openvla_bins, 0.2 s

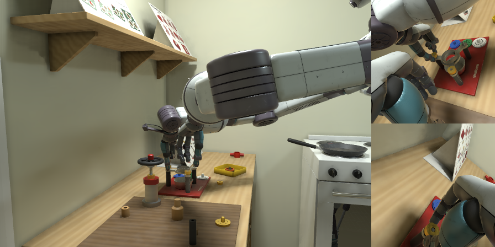R -77 186 1369, 1 99 12, 7 -12 99, 9, tips 21 37 153, 24 78 154, 9 53 89. L 20 134 1137, 1 99 12, 52 10 -85, 49, tips 21 -23 153, 30 -93 155, 6 -93 154. Base. Camera 457, -1 -99 -12

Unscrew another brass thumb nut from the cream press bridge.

128 128 128 128 100 125 0 128 128 128 128 127 128 128 128 125 128 128 128 128 128 128 106 128 128 128 128 128 128 128 128 128 128 128 128
